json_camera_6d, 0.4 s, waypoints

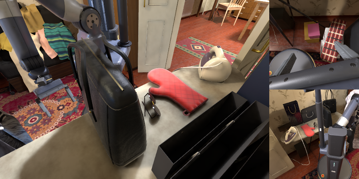R -346 81 616, 39 87 30, -61 49 -62, 110. Camera 1277, -1 -72 -70
{"arm": {"position": [-0.346, 0.081, 0.616], "rotation": [0.686, -0.060, -0.725, -0.614, 0.487, -0.621], "gripper": 0.110}}

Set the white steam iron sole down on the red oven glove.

{"arm": {"position": [-0.276, -0.045, 0.565], "rotation": [0.866, -0.176, -0.469, -0.271, 0.624, -0.733], "gripper": 0.110}}
